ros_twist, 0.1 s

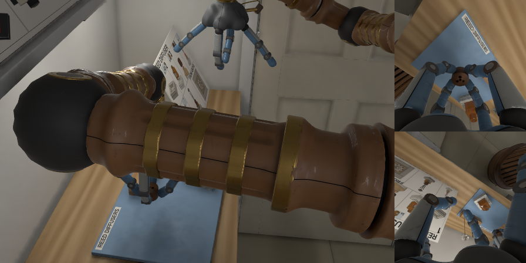R 579 -522 295, 0 0 -100, 0 100 0, 30, tips 0 -25 179, 146 0 158, 0 24 178, -146 0 158. L 626 -92 124, 1 0 -100, 96 27 1, 37, tips 0 28 178, 28 0 179, 1 -28 179, -28 0 179. Camera 269 619 787, 27 -80 -53, -94 -33 2

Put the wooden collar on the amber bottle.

right_twist: {linear: {x: 0.001, y: 0.001, z: 0.000}, angular: {x: 0.00, y: 0.00, z: 0.00}}
right_gripper: {position: 0.030}
right_thumb: {thumb_x: 0.000, thumb_y: 0.000, thumb_z: 0.000}
right_index: {index_x: 0.000, index_y: 0.000, index_z: 0.000}
right_middle: {middle_x: 0.000, middle_y: 0.000, middle_z: 0.000}
right_ring: {ring_x: 0.000, ring_y: 0.000, ring_z: 0.000}
left_twist: {linear: {x: -0.086, y: -0.135, z: 0.065}, angular: {x: 0.01, y: -0.02, z: 0.61}}
left_gripper: {position: 0.022}
left_thumb: {thumb_x: 0.000, thumb_y: 0.000, thumb_z: 0.000}
left_index: {index_x: 0.000, index_y: 0.000, index_z: 0.000}
left_middle: {middle_x: 0.000, middle_y: 0.000, middle_z: 0.000}
left_ring: {ring_x: 0.000, ring_y: 0.000, ring_z: 0.000}
